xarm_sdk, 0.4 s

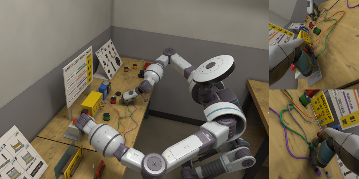R 661 -312 804, 10 -42 -90, 99 17 3, 11, tips 24 36 133, 26 81 135, 9 55 93. L 922 95 842, 39 -17 -91, 21 97 -9, 0, tips 29 -43 134, 29 -71 136, 9 -56 78. Base. Camera 638 1125 1838, -2 -85 -53, -100 -3 8
right.set_servo_cartesian([661.3, -311.6, 803.8, 177.9, 25.9, 98.8])
right.set_gripper_position(80)
right.move_thumb(24.3, 36.1, 133.0)
right.move_index(26.3, 80.8, 135.4)
right.move_middle(8.6, 54.5, 93.2)
left.set_servo_cartesian([921.6, 95.1, 842.0, -174.6, 24.6, 169.9])
left.set_gripper_position(0)
left.move_thumb(28.8, -42.9, 134.5)
left.move_index(29.1, -71.1, 135.8)
left.move_middle(8.6, -55.6, 78.5)
base.move(0.0, 0.0, 0.0)

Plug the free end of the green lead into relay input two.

right.set_servo_cartesian([658.6, -295.6, 803.8, 177.8, 25.9, 98.8])
right.set_gripper_position(79)
right.move_thumb(24.1, 35.3, 133.2)
right.move_index(26.3, 81.0, 135.5)
right.move_middle(8.6, 54.6, 93.3)
left.set_servo_cartesian([920.5, 95.8, 841.8, -174.6, 24.5, 170.0])
left.move_thumb(32.6, -64.9, 121.4)
left.move_index(30.6, -52.3, 123.7)
left.move_middle(8.6, -55.5, 78.5)
base.move(0.1, 0.0, 0.0)
